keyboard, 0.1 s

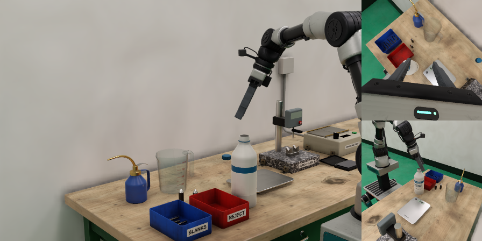R 199 381 1705, -42 91 1, 21 9 97, 75. Camera 689, 0 23 97, 100 2 0

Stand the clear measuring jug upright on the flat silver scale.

> a17 f12 w6 i1 q4 j2 x7
